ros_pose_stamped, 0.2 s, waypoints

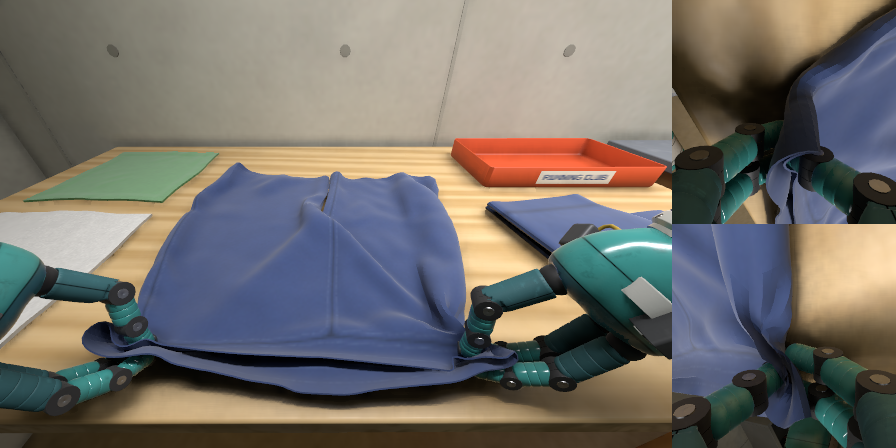R 317 -131 34, 6 58 -81, -33 -76 -56, 0, tips 0 -7 145, 12 9 148, -12 5 147. L 319 185 34, 30 -36 -88, 90 -19 39, 0, tips 0 7 146, 12 -3 147, -12 -5 147. Base. Head 0 35. Camera 196 0 258, 82 0 -57, 0 -100 0
right_pose: {position: {x: 0.3170, y: -0.1306, z: 0.0337}, orientation: {x: -0.937, y: 0.169, z: 0.022, w: 0.304}}
right_gripper: {position: 0.0000}
right_thumb: {thumb_x: 0.0000, thumb_y: -0.0073, thumb_z: 0.1450}
right_index: {index_x: 0.0115, index_y: 0.0090, index_z: 0.1478}
right_middle: {middle_x: -0.0115, middle_y: 0.0051, middle_z: 0.1469}
left_pose: {position: {x: 0.3189, y: 0.1854, z: 0.0341}, orientation: {x: 0.771, y: 0.588, z: 0.011, w: 0.243}}
left_gripper: {position: 0.0000}
left_thumb: {thumb_x: 0.0000, thumb_y: 0.0068, thumb_z: 0.1460}
left_index: {index_x: 0.0115, index_y: -0.0031, index_z: 0.1473}
left_middle: {middle_x: -0.0115, middle_y: -0.0050, middle_z: 0.1467}
base: {forward: 0.0000, left: 0.0000, turn_left: 0.000}
head: {pan: 0.000, tilt: 0.611}

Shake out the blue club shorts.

right_pose: {position: {x: 0.3140, y: -0.1346, z: 0.0358}, orientation: {x: -0.938, y: 0.169, z: 0.023, w: 0.303}}
right_gripper: {position: 0.0446}
right_thumb: {thumb_x: 0.0000, thumb_y: -0.0342, thumb_z: 0.1454}
right_index: {index_x: 0.0115, index_y: 0.0326, index_z: 0.1460}
right_middle: {middle_x: -0.0115, middle_y: 0.0329, middle_z: 0.1462}
left_pose: {position: {x: 0.3191, y: 0.1866, z: 0.0339}, orientation: {x: 0.772, y: 0.588, z: 0.012, w: 0.241}}
left_thumb: {thumb_x: 0.0000, thumb_y: -0.0251, thumb_z: 0.1242}
left_index: {index_x: 0.0115, index_y: 0.0230, index_z: 0.1312}
left_middle: {middle_x: -0.0115, middle_y: 0.0196, middle_z: 0.1319}
base: {forward: 0.0001, left: 0.0000, turn_left: 0.000}
